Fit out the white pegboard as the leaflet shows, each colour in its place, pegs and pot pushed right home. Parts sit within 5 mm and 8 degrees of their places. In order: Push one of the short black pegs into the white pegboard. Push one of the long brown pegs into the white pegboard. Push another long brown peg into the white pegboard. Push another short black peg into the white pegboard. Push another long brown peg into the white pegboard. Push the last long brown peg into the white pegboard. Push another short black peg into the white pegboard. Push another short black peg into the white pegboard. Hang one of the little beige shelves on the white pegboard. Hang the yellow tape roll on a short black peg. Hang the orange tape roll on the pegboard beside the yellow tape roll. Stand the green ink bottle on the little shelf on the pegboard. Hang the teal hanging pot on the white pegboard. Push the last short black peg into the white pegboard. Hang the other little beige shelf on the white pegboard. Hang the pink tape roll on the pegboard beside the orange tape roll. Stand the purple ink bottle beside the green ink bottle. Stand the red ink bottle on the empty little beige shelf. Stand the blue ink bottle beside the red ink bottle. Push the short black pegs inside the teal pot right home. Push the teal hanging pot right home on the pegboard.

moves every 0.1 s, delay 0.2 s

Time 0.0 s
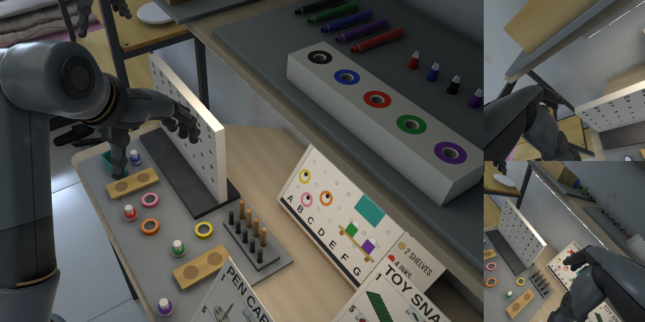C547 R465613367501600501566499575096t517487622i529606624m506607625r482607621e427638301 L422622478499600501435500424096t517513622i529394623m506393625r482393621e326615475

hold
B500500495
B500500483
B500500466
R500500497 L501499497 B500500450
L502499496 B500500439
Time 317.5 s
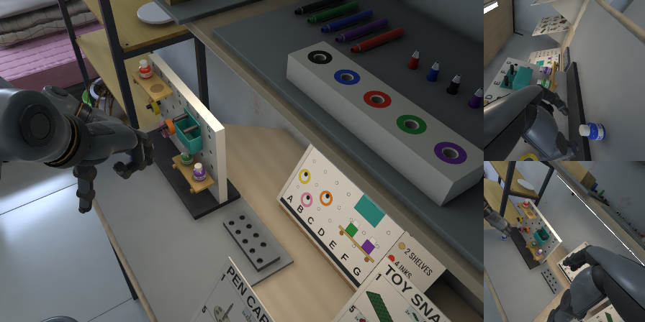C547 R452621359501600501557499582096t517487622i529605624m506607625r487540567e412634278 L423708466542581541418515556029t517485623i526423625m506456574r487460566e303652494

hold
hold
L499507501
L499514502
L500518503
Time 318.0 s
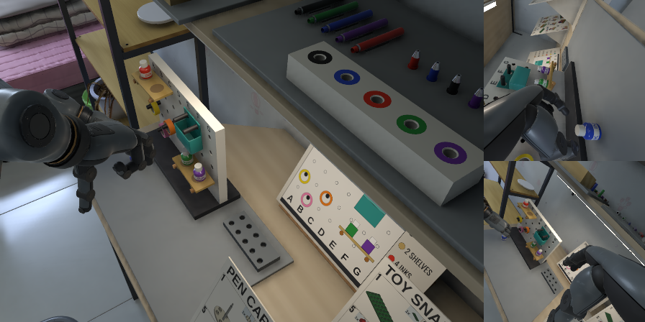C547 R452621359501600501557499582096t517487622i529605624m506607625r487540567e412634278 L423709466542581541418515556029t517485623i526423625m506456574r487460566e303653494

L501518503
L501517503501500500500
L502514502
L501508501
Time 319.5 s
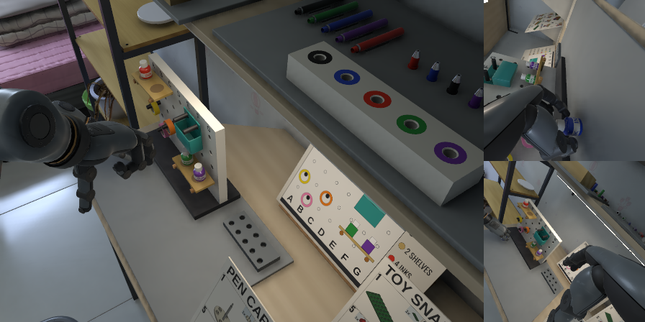C547 R452621359501600501557499582096t517487622i529605624m506607625r487540567e412634278 L423720467542581541418514556021t517480623i526428625m506456574r487460566e303660492

Lt500496500i500504500
Lt500496500i500505500
Lt499500500i500501500
Lt500495499i499505499m500500499
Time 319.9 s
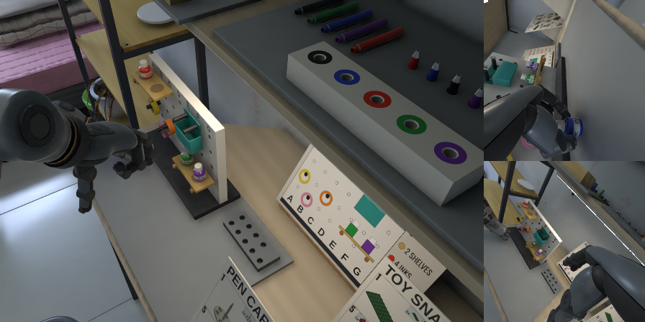C547 R452621359501600501557499582096t517487622i529605624m506607625r487540567e412634278 L423720467542581541418514556014t517475624i525433625m506456574r487460566e303660492

Lt501490498i499510497m500500497r500500497
Lt502487497i499512496
Li499512496m500500497r500500497
L500494501t502486497i499513496m500500497r500500497
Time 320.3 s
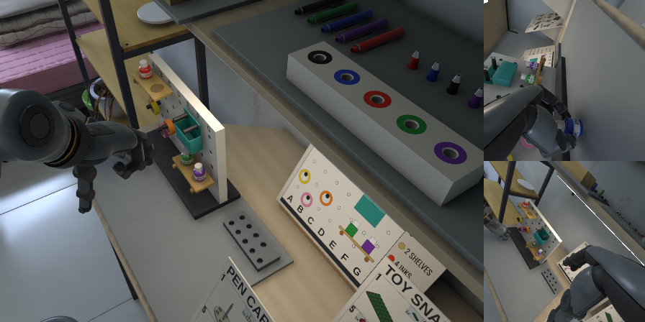C547 R452621359501600501557499582096t517487622i529605624m506607625r487540567e412634278 L423720467542581541418514556013t516474624i525434625m506456573r487460565e303660492

L501485501m500500497r500500497
L504473501m500500497r500500497
L508462501
L510455501500500499500m500500497r500499497
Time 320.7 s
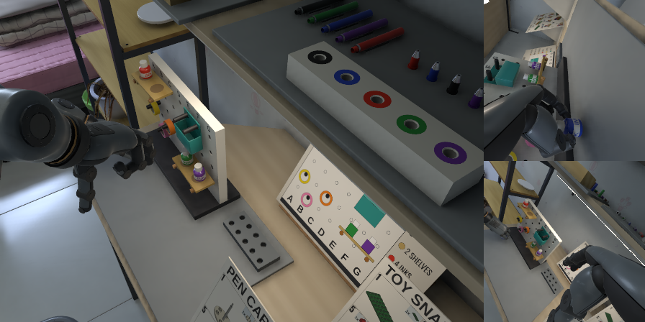C547 R452621360501600501557499582096t517487622i529605624m506607625r487540567e412634278 L424717468542581541418514556012t516474623i525435625m506456569r487460561e303658492

L510451501e507468506
L508449500501500499500e506466505
L506448498t504487497m500499498r500499499
L505448497
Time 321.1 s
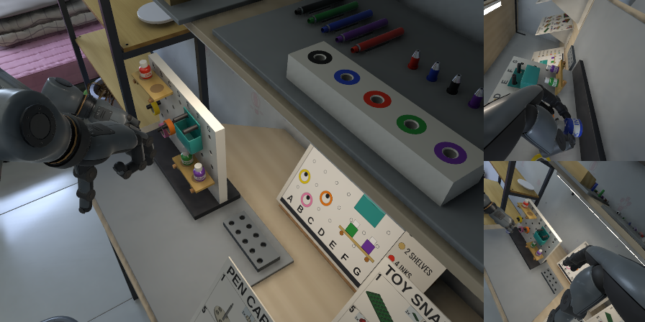C547 R452621360501600501557499582096t517487622i529605624m506607625r487540567e412633278 L427699468543580541418515556012t516474624i525435625m506456566r487459558e306646495

L506448497
L508449498500500499500m500500499r500499499
L508451500
L510453503501500499500
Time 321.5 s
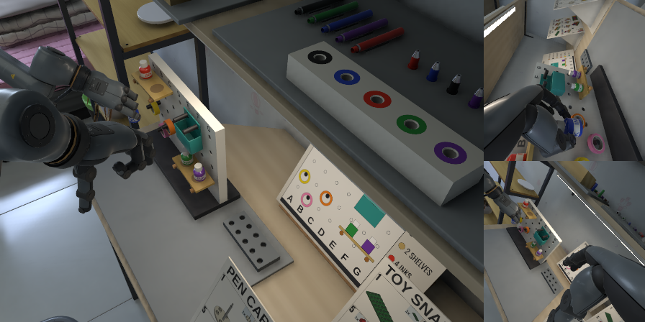C547 R451621360501600501557499582096t517487622i529605624m506607625r487540567e412633278 L430676467544580542419515556013t517474624i525435625m506455564r487458557e307633496

L514457505
L518470506
L521485509500500499500
L520499510
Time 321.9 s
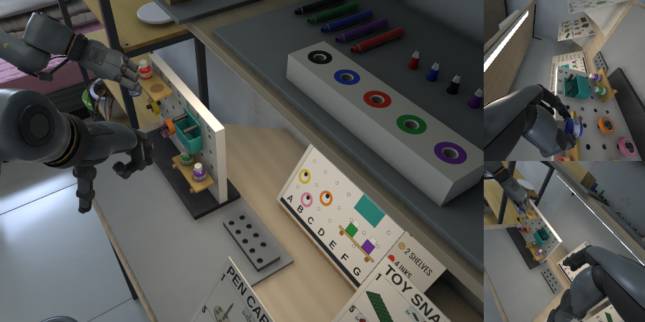C547 R451621359501600501557499582096t517487622i529605624m506607625r487540567e412633278 L436654469545578543419516556013t517474624i525435625m506455564r486458556e313625495

L517508510
L511509506
hold
hold
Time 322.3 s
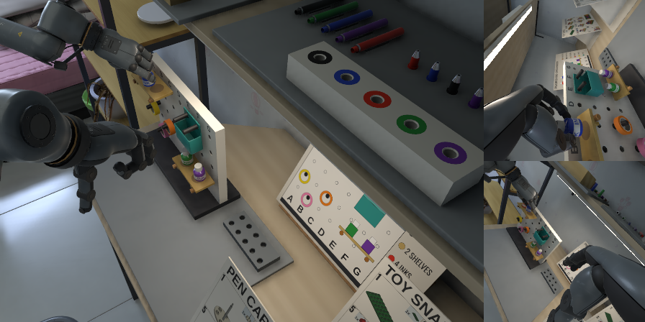C547 R452621360501600501557499582096t517487622i529605624m506607625r487540567e412633278 L444654473545579542419517556013t517474624i525435625m506455564r486458556e319628495

L499499500
hold
hold
L502503502501500499500
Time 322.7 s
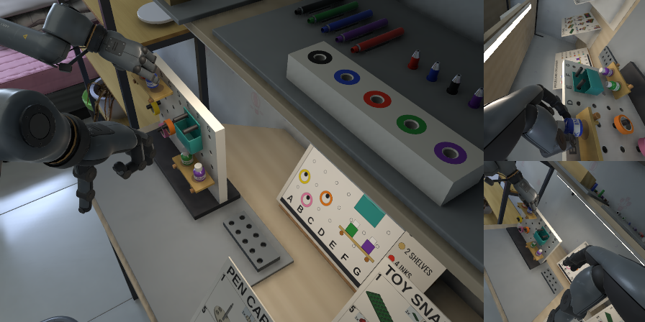C547 R451621359501600501557499582096t517487622i529605624m506607625r487540567e412633278 L445655473546578542419517556013t517474624i525435625m506455564r486458556e319628495

L504505503502500498500
L505506502
L505505502501500499500
L503505501
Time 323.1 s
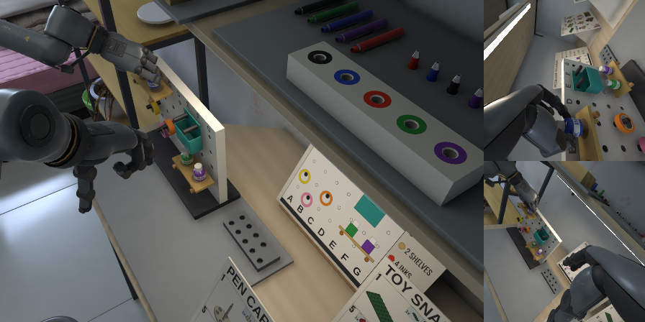C547 R452621360501600501557499582096t517487622i529605624m506607625r487540567e412633278 L446656474547577544419517557013t517474624i525435625m506455564r486458556e320630495

L501504500
hold
L499500500
L499500500
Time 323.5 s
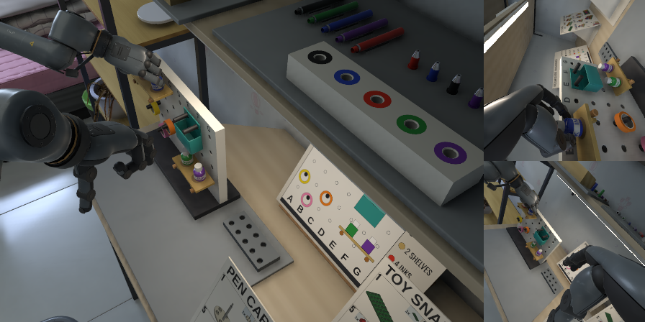C547 R452621360501600501557499582096t517487622i529605624m506607625r487540567e412633278 L447658474547576544419517557013t517474624i525435625m506455564r486458556e320631495

hold
Lt502489498i499509498
Lt501496499i500503499
Lt500501500i500499500
Lt500502500
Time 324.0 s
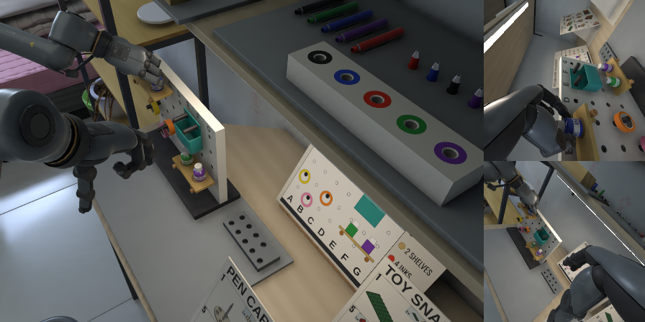C547 R452621360501600501557499582096t517487622i529605624m506607625r487540567e412633278 L447658474547576544419517557013t517474624i525434625m506455564r486458556e320631495

Lt500502500i500499500
Lt500502500i500498500
Lt500506500i500494500m500500502r500501502
Lt500506500i500493500m500501505r500501505
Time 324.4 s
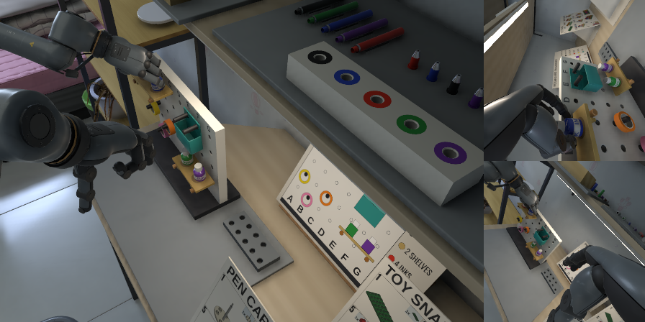C547 R452621360501600501557499582096t517487622i529605624m506607625r487540567e412633278 L447658474547576544419517557016t517477624i525432625m506455564r486458556e320631495

Lm500500506r500501505
Lm500500506r500501506
Lm500500506r500501505
Lr500501504
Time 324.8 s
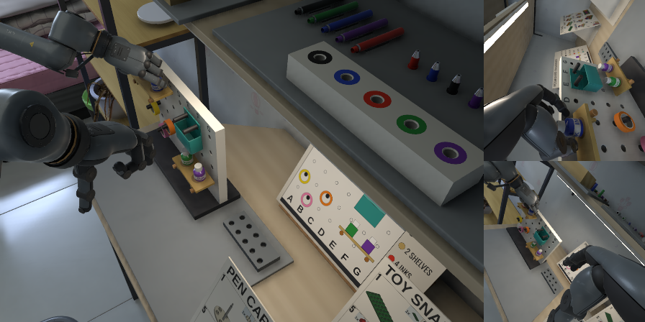C547 R452621359501600501557499582096t517487622i529605624m506607625r487540567e412633278 L447658474547576544419517557025t516482624i526425625m506456570r487459562e320631495

L499499499m500500503r500500503
L495492496
L492485493m500500501r500500501
L490480491e494488500
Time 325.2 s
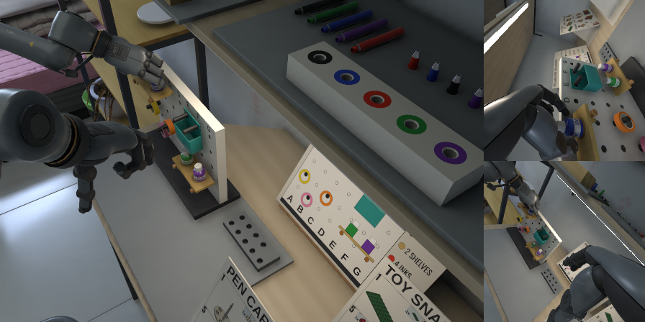C547 R452621360501600501557499582096t517487622i529605624m506607625r487540567e412633278 L446657473547576544419517557025t516483624i526425625m506456574r487460566e320630495

L488479492e491485500
L482482501
L475486511
L467490521
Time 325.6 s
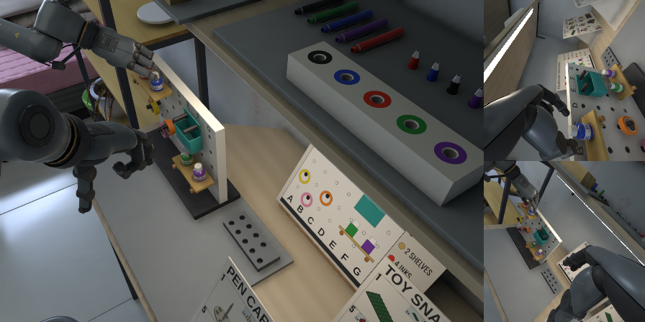C547 R452621359501600501557499582096t517487622i529605624m506607625r487540567e412634278 L440648471548576544419517557025t516483624i526425625m506456575r487460567e315625495

L462493527
L460495531
L461497531
L461497532
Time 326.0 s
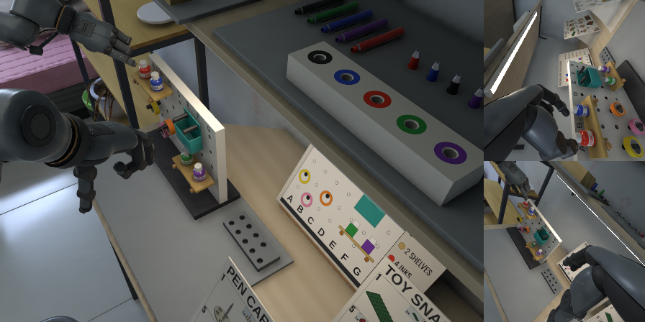C547 R451621360501600501557499582096t517487622i529605624m506607625r487540567e412634278 L425645482548576544420518557025t516483624i526425625m506456575r487460567e295616493

L462497533
L461496533
L461496532
L463494531
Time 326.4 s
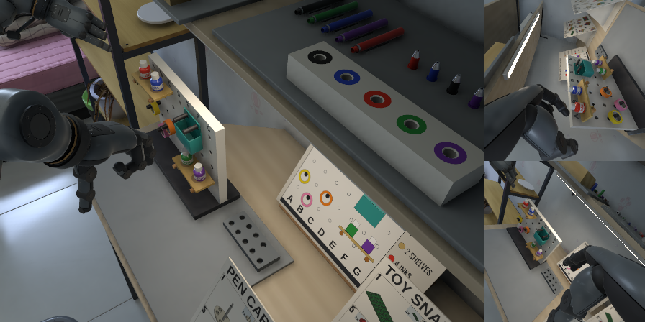C547 R452621359501600501557499582096t517487622i529605624m506607625r487540567e412634278 L408644497548576544420518557025t516483624i526425625m506456575r487460567e277607483

L466494528
L474495522
L483497515
L491498508
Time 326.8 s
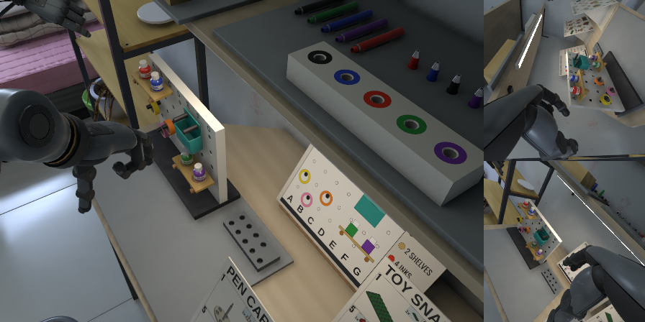C547 R451621359501600501557499582096t517487622i529605624m506607625r487540567e412634278 L394641508548576544420518557025t516483624i526425625m506456575r487460567e268604476

hold
hold
hold
L507503493t500495500i499505500
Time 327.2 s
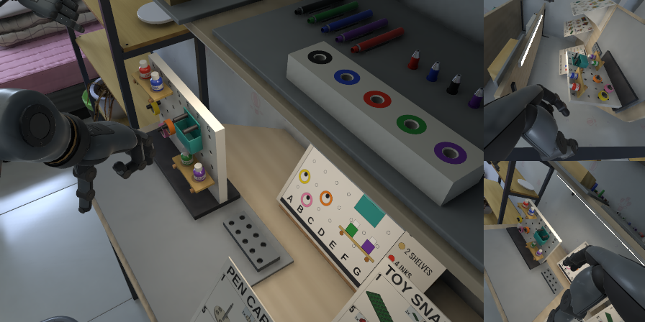C547 R452621360501600501557499582096t517487622i529605624m506607625r487540567e412633278 L391641511548576544420517557025t516483624i526425625m506456575r487460567e267604475

L514507485501500499500
L522511477502500496500t500495500i499505500
L526513472502500494500t500495500i499505500e510500507
L522511474501500494500t500496500i499505500e509500506
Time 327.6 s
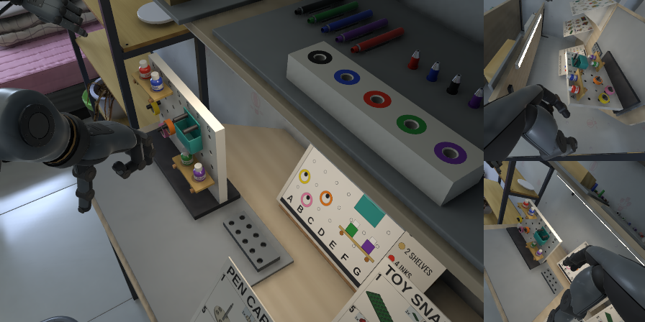C547 R451621360501600501557499582096t517487622i529605624m506607625r487540567e412633278 L397643505549574545420518557019t517478624i526430625m506456575r487460567e269603476

L516508479501500495500t500496500i499505500e508499504
L513507483501501496500t500495500i499505500e508500505
L513506483501501496500i499505500
L514506483501501495500t500495500i499505500
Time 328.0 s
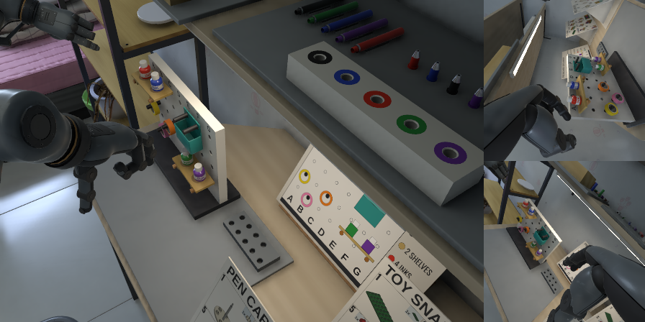C547 R452621359501600501557499582096t517487622i529605624m506607625r487540567e412634278 L405647496554571547421522557012t517474624i525435625m506456575r487460567e272603478

L515508481502501495500t500495500i499506500
L517509480502501495500t500495500i499506500
L518509479501500495500t500495500i499506500
L521511474502501494500t500495500i499506500
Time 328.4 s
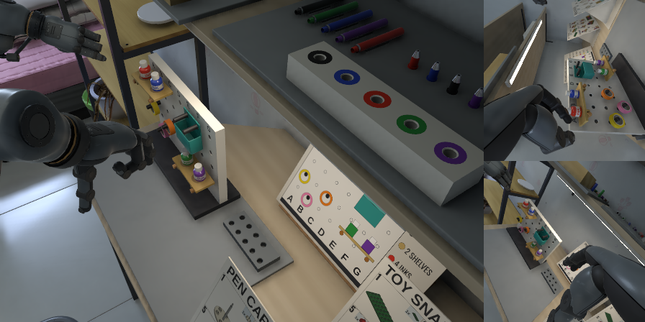C547 R451621360501600501557499582096t517487622i529605624m506607625r487540567e412634278 L412651487559565547423527558002t517468624i524443625m506456575r487460567e278610485

L527513467503501492500t500495500i499505500
L531515463502501491500t500495500
L532515464502501491500t500495500
L532515463503501491500t501497499i500504499
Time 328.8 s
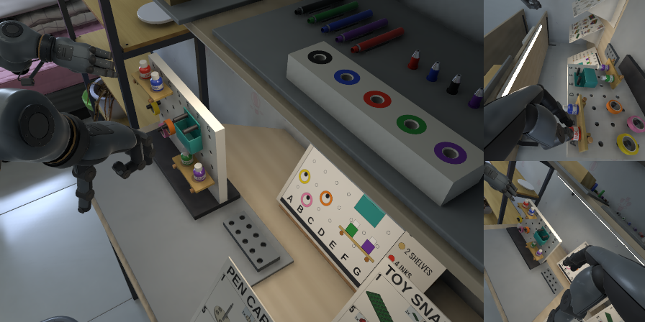C547 R451621359501600501557499582096t517487622i529605624m506607625r487540567e412634278 L423656474566557549427533560000t517462624i524448625m506456575r487460567e291618492

L531515463503501491500t501493497i499508497m500500499r500500498e547531509
L532515464503501490500t501489496i499512495m500500497r500500497
L533514466503501489500t502487495i499514494r500500497
L532514470503501490500m500500497r500500497
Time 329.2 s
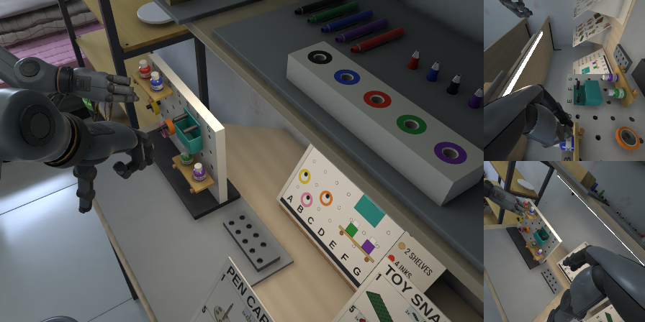C547 R452621360501600501557499582096t517487622i529605624m506607625r487540567e412633278 L436662460573547550432539562000t516460623i524450625m506456574r487460566e306628496

L529512474503501490500t503488496m500500497r500500497e537532491
L523508483503501492500m500500497r500500497e527523491
L517505492502501494500m500500497r500500497e517515493
L511502499m500500497r500500497
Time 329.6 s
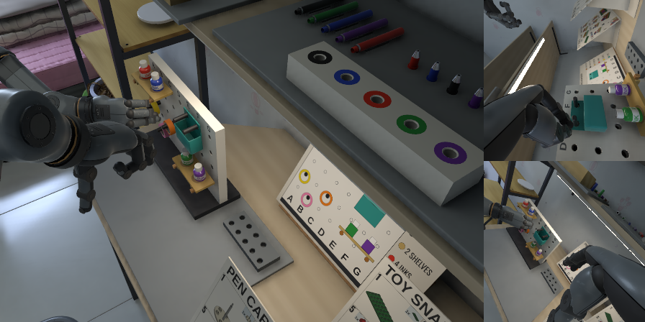C547 R452621359501600501557499582096t517487622i529605624m506607625r487540567e412634278 L451667447580533551440547565000t515459623i524451624m506456570r487460561e328646493

L507501503t503488496m500500497
L505500504m500500497r500499498
L503500502m500500497
L503499502r500499499
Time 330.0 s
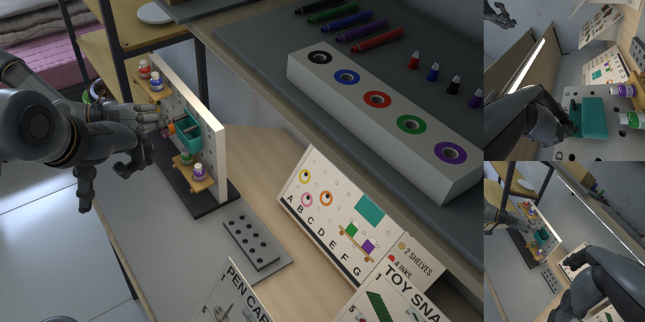C547 R451621359501600501557499582096t517487622i529605624m506607625r487540567e412633278 L454668447581530551441548565000t515459623i524451624m506456566r487460559e330648491

L503499502m500499498r500499499
L503500502r500499499
L503500502r500499499
L501500501
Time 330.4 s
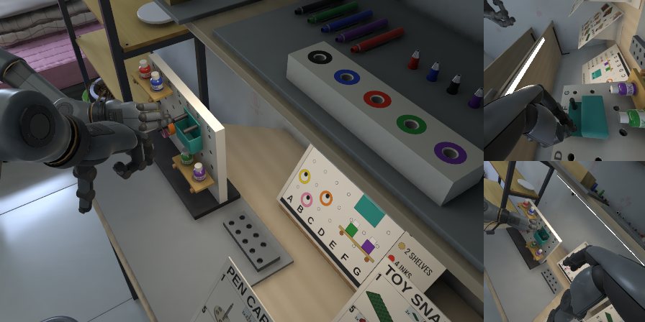C547 R452621359501600501557499582096t517487622i529605624m506607625r487540567e412633278 L456668448581530551441548565000t515459623i524451624m506455564r487458557e331648491

L499500500
L499500499
hold
hold
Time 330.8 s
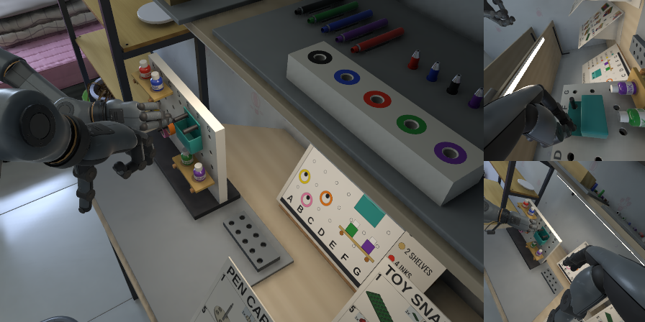C547 R452621360501600501557499582096t517487622i529605624m506607625r487540567e412633278 L456668448581530551441548565000t515459623i524451624m506455563r486457557e331648491

L493500496
L488501491
L491501487
L498501483
L507500479e518503493
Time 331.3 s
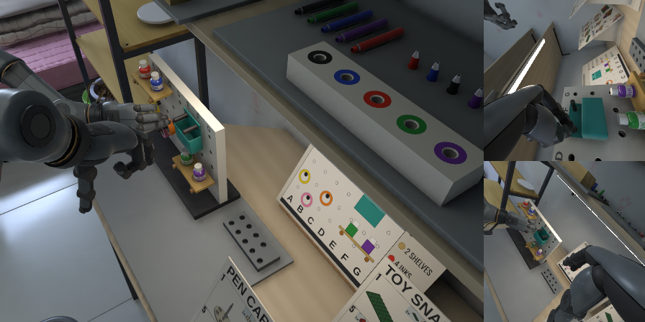C547 R452621360501600501557499582096t517487622i529605624m506607625r487540567e412633278 L453668445581530551441548565000t515459623i524451624m506455563r486457557e330649491

L514500477e524503490
L517499483e522503490
L515500493
L510499501
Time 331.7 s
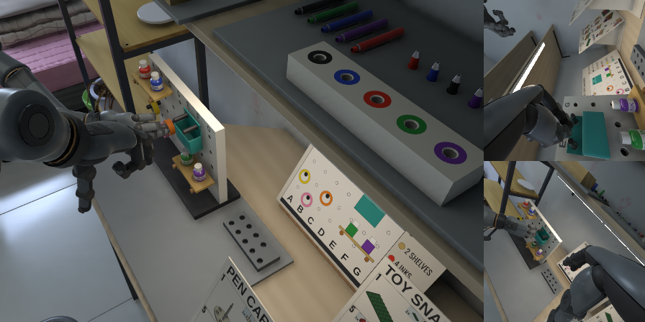C547 R452621359501600501557499582096t517487622i529605624m506607625r487540567e412633278 L456668436581530551441548565000t515459623i524451624m506455563r486457557e339650488

L506499504
L504500504500500499500
L503501502
L503500501
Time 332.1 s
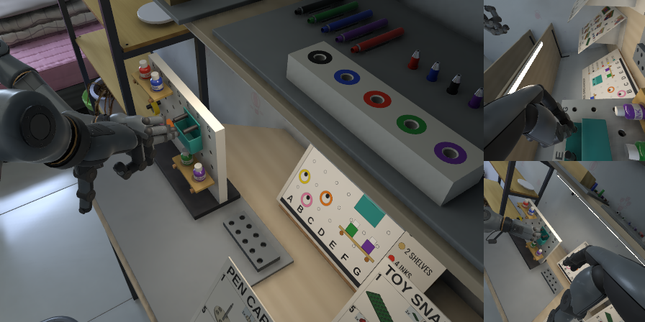C547 R452621359501600501557499582096t517487622i529605624m506607625r487540567e412633278 L461668436581530551441548565000t515459623i524451624m506455563r486457557e341651487

L503499501
L503499502
L503500502
L501500501
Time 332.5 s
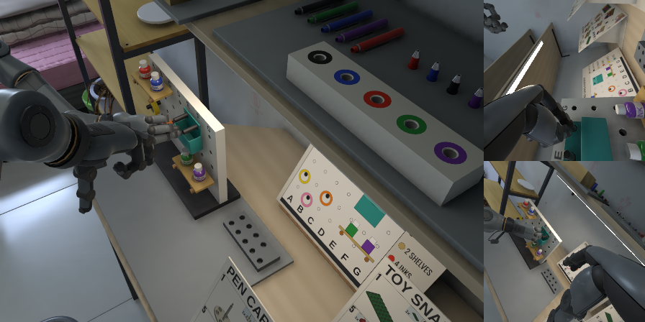C547 R452621359501600501557499582096t517487622i529605624m506607625r487540567e412633278 L462668437581530551441548565000t515459623i524452624m506455563r486457557e341651486

hold
L499500499
hold
hold
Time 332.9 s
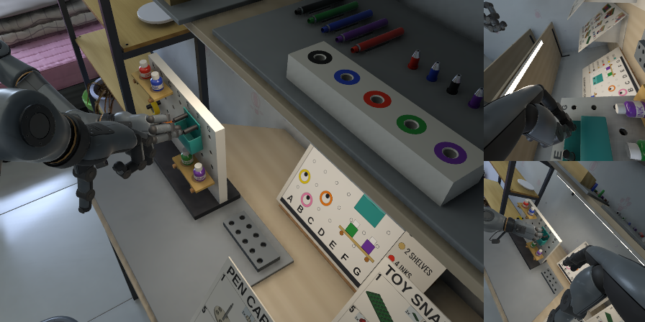C547 R452621360501600501557499582096t517487622i529605624m506607625r487540567e412633278 L463668437581529551441548565000t515459623i524452624m506455563r486457557e341651486

hold
L498499499
L496499497
L497498495
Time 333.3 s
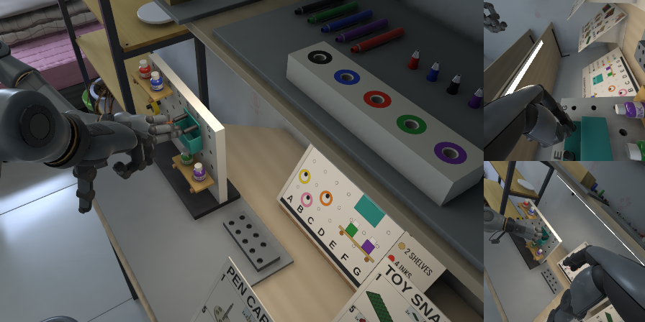C547 R452621359501600501557499582096t517487622i529605624m506607625r487540567e412633278 L462668437581529551441548565000t515459623i524452624m506455563r486457557e341651486

L499498495
L500498496
hold
hold
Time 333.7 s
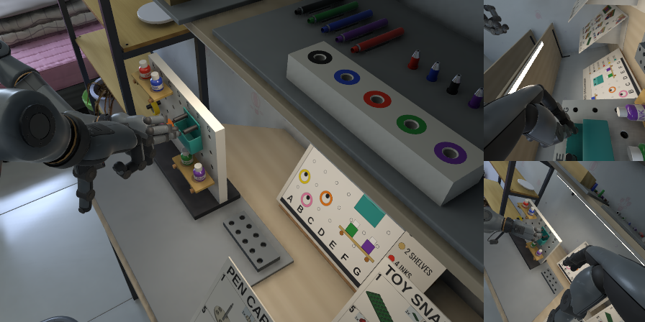C547 R451621359501600501557499582096t517487622i529605624m506607625r487540567e412633278 L461667435581529551441548565000t515459623i524452624m506455563r486457557e341651486

L500500501
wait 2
L502499501
L504499501
L504499501
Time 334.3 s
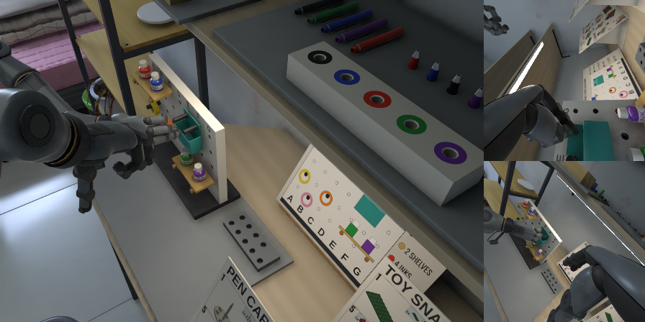C547 R452621359501600501557499582096t517487622i529605624m506607625r487540567e412633278 L462667435581529551441548565000t515459623i524452624m506455563r486457557e342651486

L502499502
L502500502
L502500502
hold
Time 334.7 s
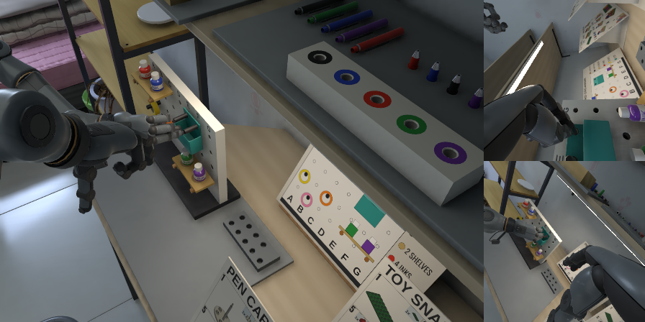C547 R451621359501600501557499582096t517487622i529605624m506607625r487540567e412633278 L463667436581529551442548565000t515459623i524452624m506455563r486457557e342651485

hold
hold
L498500500
L494500499e498496502
L491501504
